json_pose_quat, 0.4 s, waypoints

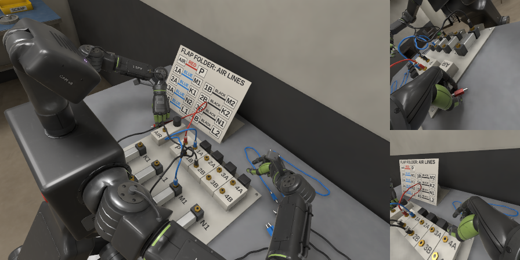R 478 -246 159, -16 66 -73, 97 24 0, 14, tips 15 27 124, 15 67 125, 6 44 74, -10 40 66, -22 39 60. L 417 246 13, -13 -7 -99, 50 86 -13, 11, tips 15 -28 124, 15 -65 125, 6 -43 74, -10 -40 66, -21 -39 60. Base. Camera -21 -477 826, 48 51 -71, 76 -64 6
{"right": {"position": [0.478, -0.246, 0.159], "rotation": [0.289, -0.574, -0.732, -0.226], "gripper": 0.014, "thumb": [0.015, 0.027, 0.124], "index": [0.015, 0.067, 0.125], "middle": [0.006, 0.044, 0.074], "ring": [-0.010, 0.040, 0.066], "little": [-0.022, 0.039, 0.060]}, "left": {"position": [0.417, 0.246, 0.013], "rotation": [0.054, -0.262, -0.962, 0.052], "gripper": 0.011, "thumb": [0.015, -0.028, 0.124], "index": [0.015, -0.065, 0.125], "middle": [0.006, -0.043, 0.074], "ring": [-0.010, -0.040, 0.066], "little": [-0.021, -0.039, 0.060]}, "base": [0.000, 0.000, 0.000]}

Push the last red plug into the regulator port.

{"right": {"position": [0.478, -0.247, 0.159], "rotation": [0.289, -0.573, -0.732, -0.227], "thumb": [0.015, 0.026, 0.124], "index": [0.015, 0.066, 0.125], "little": [-0.021, 0.039, 0.060]}, "left": {"position": [0.416, 0.247, 0.007], "rotation": [0.053, -0.262, -0.962, 0.051], "thumb": [0.014, -0.028, 0.124], "index": [0.015, -0.066, 0.126], "middle": [0.006, -0.044, 0.074]}}
